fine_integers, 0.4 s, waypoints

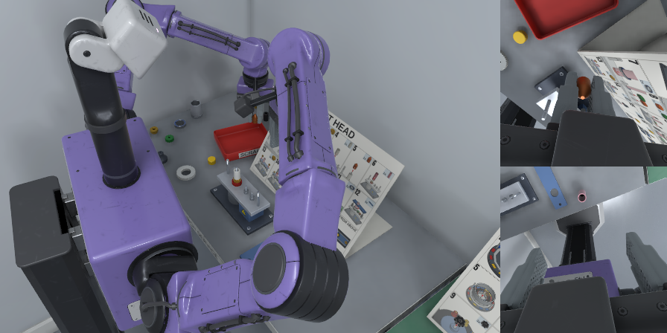R 341 -110 443, 0 0 -100, 0 -100 0, 94. L 467 315 194, 1 0 -100, 81 -58 0, 17. Base. Camera 24 -636 1014, 29 65 -70, 91 -41 0
34125,-10961,44349,-31412,-35,-17,9400,46744,31510,19389,-27929,-14349,-104,1677,0,0,0

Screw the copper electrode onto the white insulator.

34132,-10970,44356,-31408,-34,-32,9400,38360,22603,18607,-27933,-14353,39,29,0,-4,2
